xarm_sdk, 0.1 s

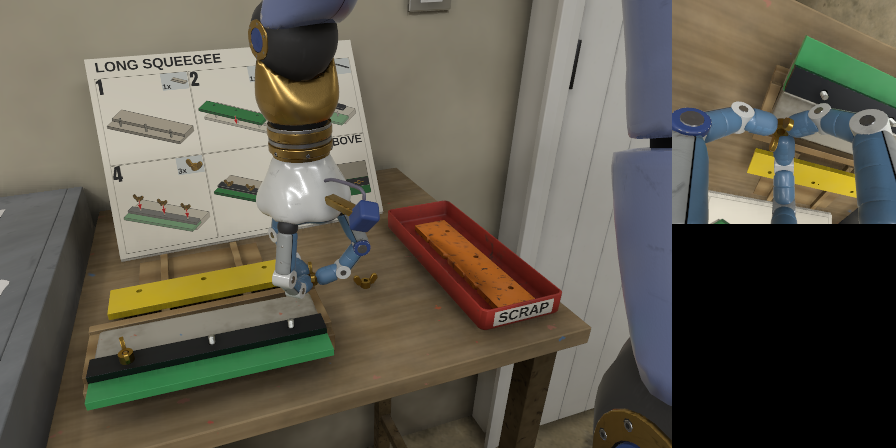R 440 -50 77, 0 0 -100, 43 90 0, 8, tips 0 -15 131, 9 5 131, -9 5 131. Base. Camera 57 170 381, 74 -49 -46, -57 -82 -2
arm.set_servo_cartesian([440.4, -49.9, 77.1, -179.9, -0.2, 154.3])
arm.set_gripper_position(49)
arm.move_thumb(0.0, -14.9, 131.4)
arm.move_index(9.4, 5.2, 131.4)
arm.move_middle(-9.3, 5.4, 130.6)
base.move(0.0, 0.0, 0.0)

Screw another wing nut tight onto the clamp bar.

arm.set_servo_cartesian([443.5, -20.7, 76.3, -180.4, 0.2, 182.0])
arm.set_gripper_position(0)
arm.move_thumb(0.0, -7.3, 126.4)
arm.move_index(1.4, -1.3, 125.2)
arm.move_middle(-1.2, -2.4, 122.7)
